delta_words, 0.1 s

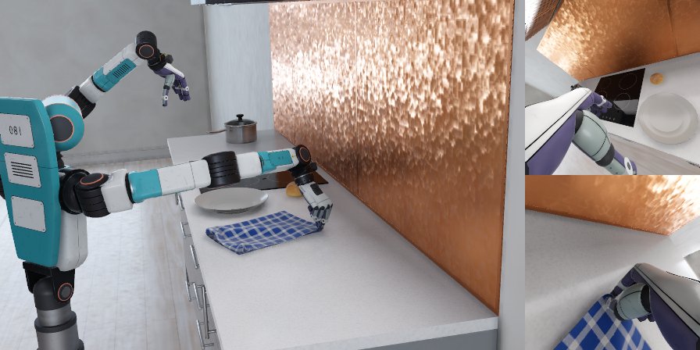R 142 680 1914, -14 98 12, 73 18 -66, 0, tips 18 51 120, 16 61 122, 6 37 84, -8 28 64, -17 31 56. L -310 301 2176, 0 100 0, -56 0 -83, 93, tips 15 10 122, 21 -103 119, 4 -105 123, -13 -106 119, -28 -102 98. Camera 1615, -1 26 97, 100 5 0

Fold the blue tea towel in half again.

R right 4 near 3 tipnear 3 tipright 3 open 1t499501497i502493498m501499500r500501504l500500505 L right 0
